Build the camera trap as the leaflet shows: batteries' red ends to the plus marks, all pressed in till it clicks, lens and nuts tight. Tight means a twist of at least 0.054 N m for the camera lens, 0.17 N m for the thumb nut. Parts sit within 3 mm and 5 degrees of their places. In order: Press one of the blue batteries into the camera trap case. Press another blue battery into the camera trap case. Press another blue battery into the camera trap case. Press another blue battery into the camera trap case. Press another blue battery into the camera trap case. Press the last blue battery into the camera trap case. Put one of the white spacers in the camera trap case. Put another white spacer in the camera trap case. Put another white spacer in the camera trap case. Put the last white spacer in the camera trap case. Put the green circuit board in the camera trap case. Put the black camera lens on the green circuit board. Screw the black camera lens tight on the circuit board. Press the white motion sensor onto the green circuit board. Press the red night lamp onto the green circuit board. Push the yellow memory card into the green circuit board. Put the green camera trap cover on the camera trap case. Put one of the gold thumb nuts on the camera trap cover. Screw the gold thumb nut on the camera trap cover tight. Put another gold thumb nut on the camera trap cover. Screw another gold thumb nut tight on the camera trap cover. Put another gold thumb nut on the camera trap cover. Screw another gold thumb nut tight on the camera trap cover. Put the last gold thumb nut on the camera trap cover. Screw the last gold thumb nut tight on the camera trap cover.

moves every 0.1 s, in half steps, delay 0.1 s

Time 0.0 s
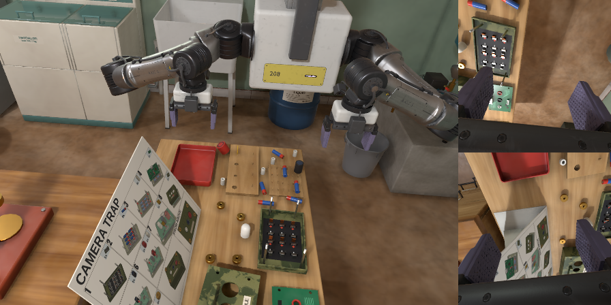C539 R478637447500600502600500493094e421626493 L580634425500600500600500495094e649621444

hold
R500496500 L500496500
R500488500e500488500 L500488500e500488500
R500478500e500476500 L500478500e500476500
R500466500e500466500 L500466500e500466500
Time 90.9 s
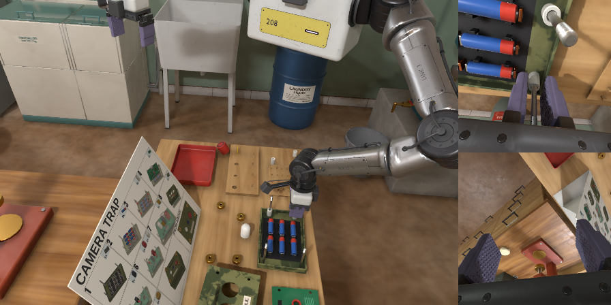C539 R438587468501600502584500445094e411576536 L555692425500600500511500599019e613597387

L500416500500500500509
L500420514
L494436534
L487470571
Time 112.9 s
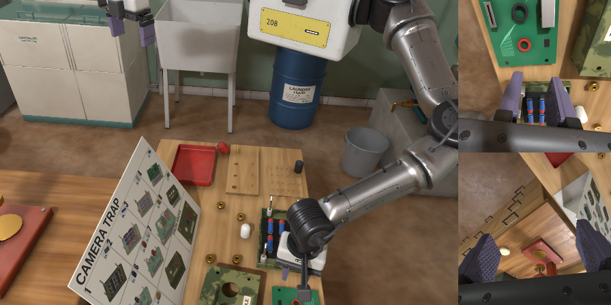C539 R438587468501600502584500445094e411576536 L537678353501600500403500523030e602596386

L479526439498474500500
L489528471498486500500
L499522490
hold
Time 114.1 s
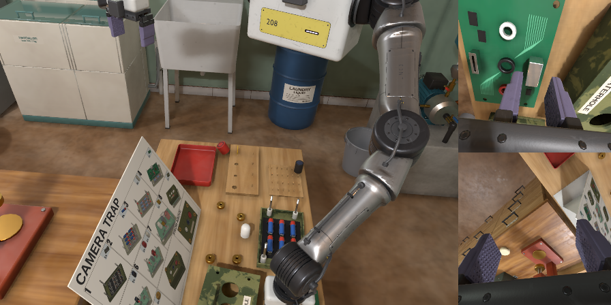C539 R438587468501600502583500445094e411576536 L532691342501600500400501507030e585606392

L500530500
L502524500
L502520500
hold
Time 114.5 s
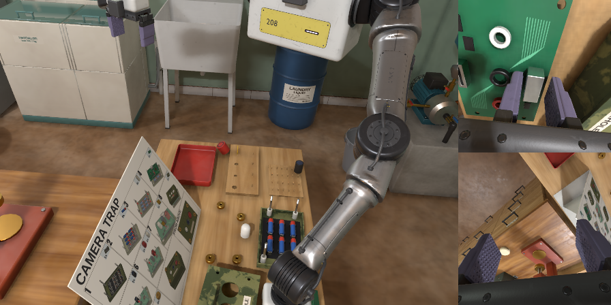C539 R438587468501600502584500445094e411576536 L532698342501600500400501507030e580609395

L500504500
hold
L502500500500500500470
L500500500
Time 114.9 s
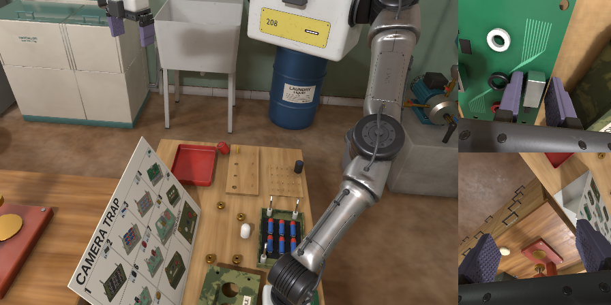C539 R438587468501600502584500445094e411576536 L532698342501600500400501506030e580609396

hold
hold
hold
hold
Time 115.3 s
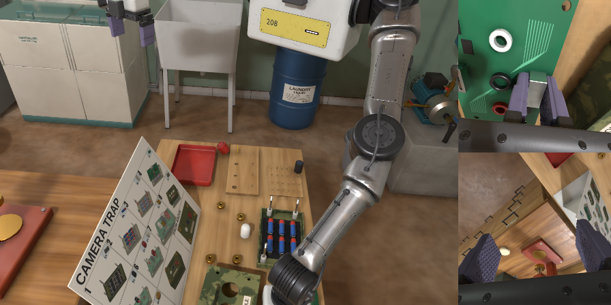C539 R438587468501600502584500445094e411576536 L532698342500600500400500507018e580609396

hold
hold
L502470500e533474478
L504440500
L506412503
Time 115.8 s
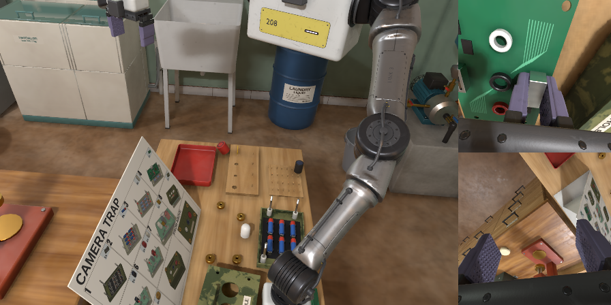C539 R438587468501600502583500445094e411576537 L532693342500600500400500507017e586605392

L500408514
L495414542500502500500
L494432570
L496460600502502500500e556470487
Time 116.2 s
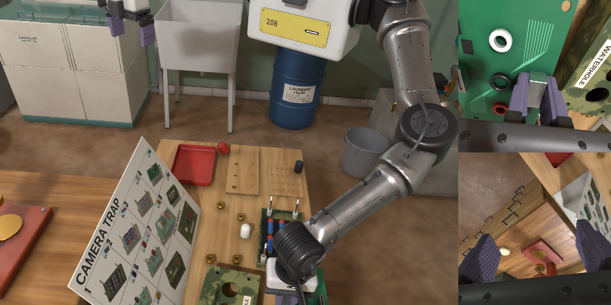C539 R438587468501600502584500445094e411576536 L532676350500600499400500507017e600595386

L495484622502502498500
L494496632502504498500
L494498634
L495498628502502500500
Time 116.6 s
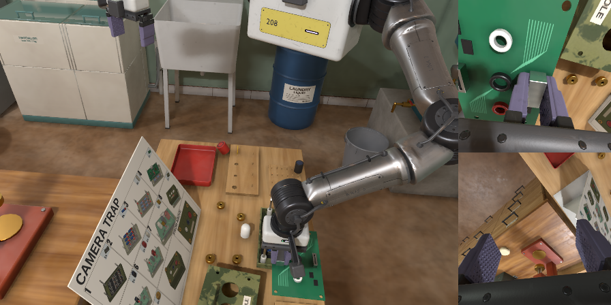C539 R438587468501600502584500445094e411576536 L531674375501600500400501509017e608594386

L495500624500502500500
L494504618500504500500
L493508608
L495516572502502498500
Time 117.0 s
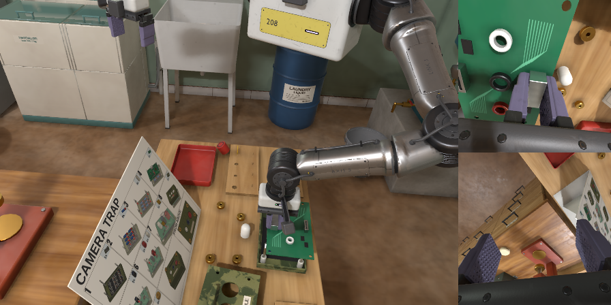C539 R438587468501600502584500445094e411576536 L531675397501600499401501511017e609596387

L498524536
L499520508
hold
hold
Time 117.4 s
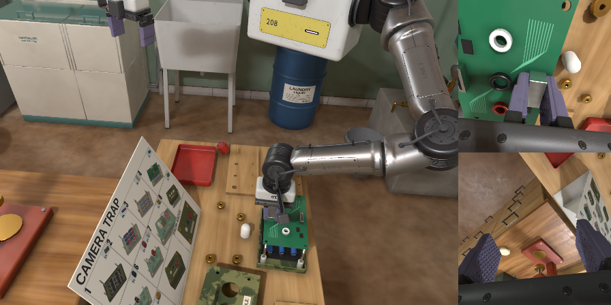C539 R438587468501600502584500445094e411576536 L530679404501600500401501511017e607600388

hold
L502504500
L504510502
L504512502
L502510502
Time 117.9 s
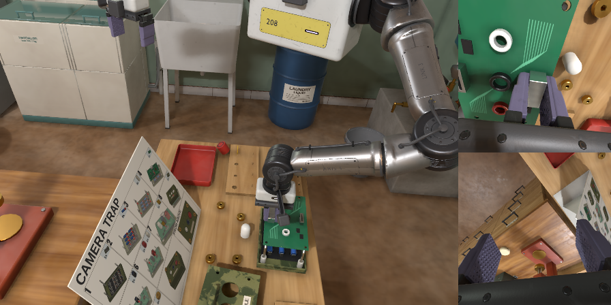C539 R438587468501600502584500445094e411576536 L531680404501600500401501511017e607601389

L500506500
hold
hold
hold
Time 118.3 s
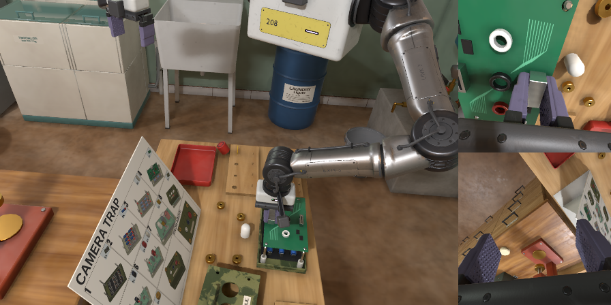C539 R438587468501600502584500445094e411576536 L531681404501600500401501512017e607601389

L500516500e494502501
L500534500e491510505
L500544500e489518509
L500542500500500500500
